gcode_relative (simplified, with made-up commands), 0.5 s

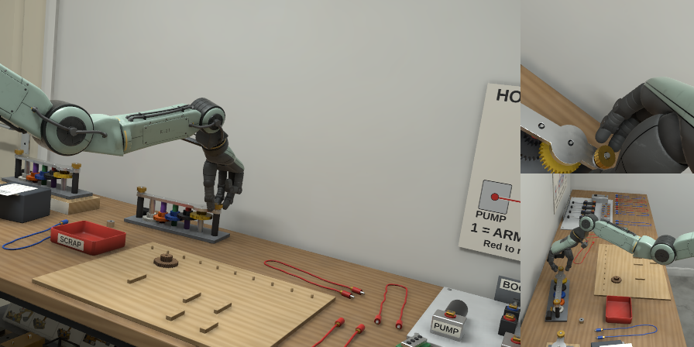R 854 -209 100, 0 -1 -100, 100 5 0, 32, tips 19 29 149, 31 80 150, 8 81 150, -13 49 79. Base. Camera -389 -1023 439, 86 48 -17, 50 -86 12

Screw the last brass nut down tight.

G91 G1 X-0.3 Y-0.4 Z0.2 A0.1 B0.1 C15.0 S29.9
M100 (thumb) 0.5 2.0 0.0
